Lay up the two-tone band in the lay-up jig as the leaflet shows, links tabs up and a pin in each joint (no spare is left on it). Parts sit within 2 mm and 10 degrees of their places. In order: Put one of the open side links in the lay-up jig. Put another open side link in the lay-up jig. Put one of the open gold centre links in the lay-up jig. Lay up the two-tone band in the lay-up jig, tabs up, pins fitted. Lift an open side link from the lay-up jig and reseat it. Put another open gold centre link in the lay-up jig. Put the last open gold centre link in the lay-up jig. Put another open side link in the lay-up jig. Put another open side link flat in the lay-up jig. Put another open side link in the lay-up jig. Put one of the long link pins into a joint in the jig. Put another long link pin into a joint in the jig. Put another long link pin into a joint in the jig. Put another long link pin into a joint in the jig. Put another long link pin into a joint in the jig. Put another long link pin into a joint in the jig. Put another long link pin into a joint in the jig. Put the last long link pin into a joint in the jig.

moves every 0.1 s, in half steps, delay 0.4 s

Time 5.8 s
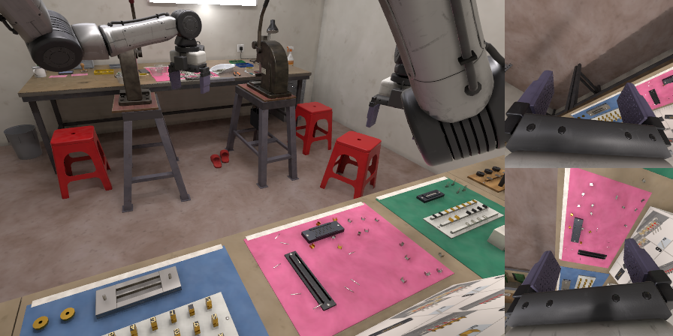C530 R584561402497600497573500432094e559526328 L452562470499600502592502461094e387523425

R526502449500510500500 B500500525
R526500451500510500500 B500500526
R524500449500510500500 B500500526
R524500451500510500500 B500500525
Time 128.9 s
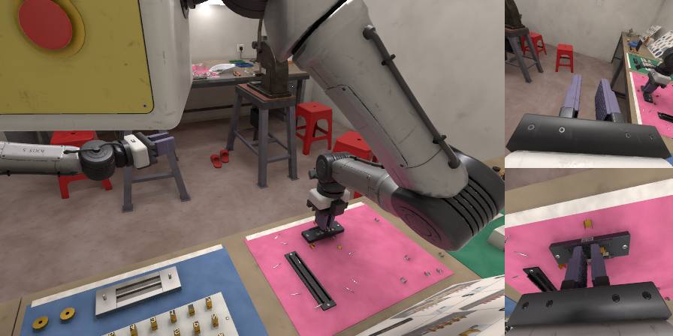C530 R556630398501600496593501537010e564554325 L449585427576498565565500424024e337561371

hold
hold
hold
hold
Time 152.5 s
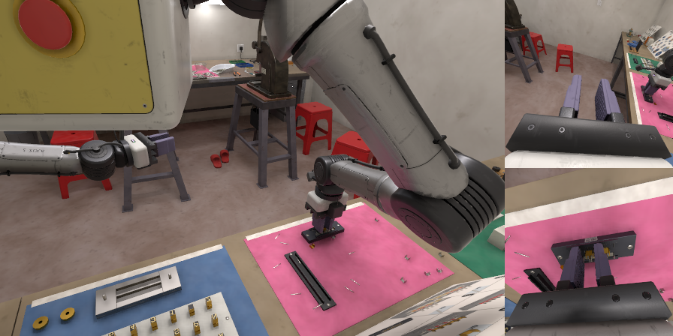C530 R554630397501600496593500537018e564554324 L449585427576498565565500424024e337561371

R473504433500486500500e496482450
R475512441500486500500
R484516463500486500500
R493514484500488502500
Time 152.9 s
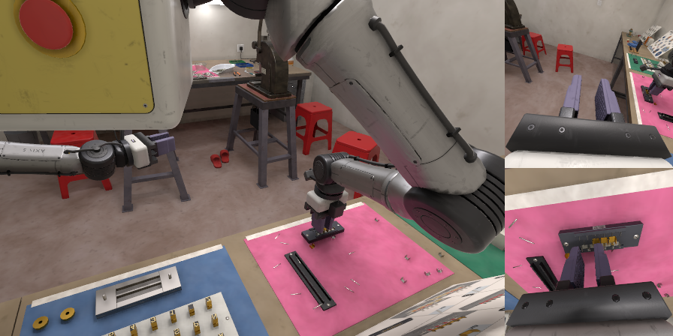C530 R552628391502600496590500544018e566551321 L449585427576498565565500424024e337561371

R500512496500492500500
R500512498
R500510500
R500506500
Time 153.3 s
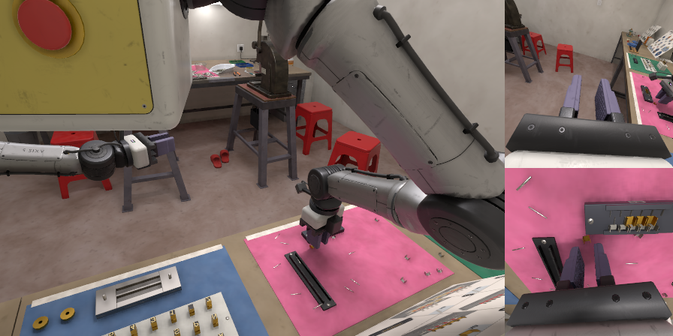C530 R548630381502600497585500553018e565547313 L449585427576498565565500424024e337561371

L500500500
hold
hold
R500504500
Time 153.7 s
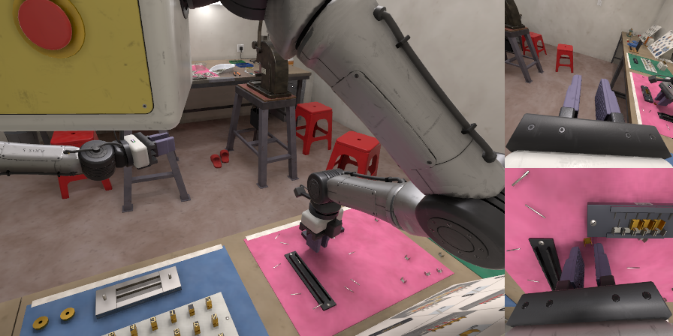C530 R548632381502600497583500555018e565548313 L449585427576498565565500424024e337561371

R502510500
R500512500
R500510500
R500506500
R500504500
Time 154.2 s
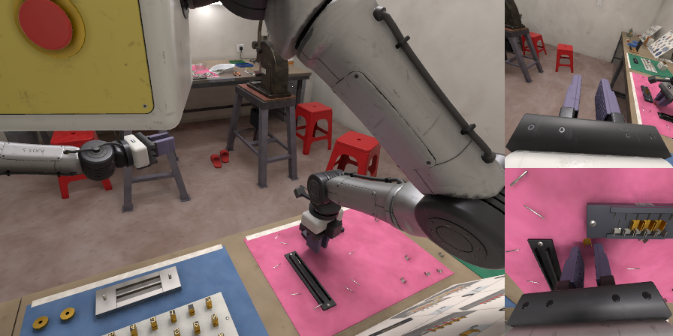C530 R548633381502600497583500555018e565548313 L449585427576498565565500424024e337561370

hold
hold
R500500500500500500497
hold
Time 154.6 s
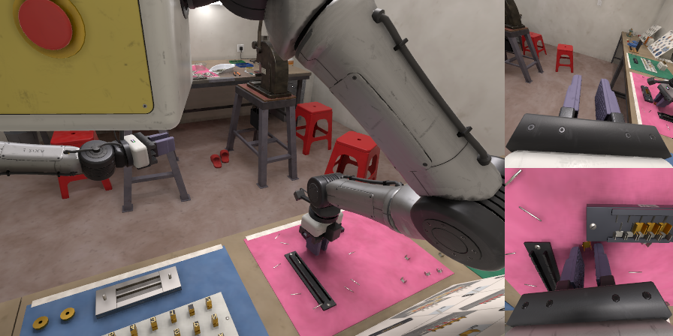C530 R548635381502600497583500555018e564549313 L449585427576498565565500424024e337561370

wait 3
R500500500500500500497
hold
R500500500500500500497
hold
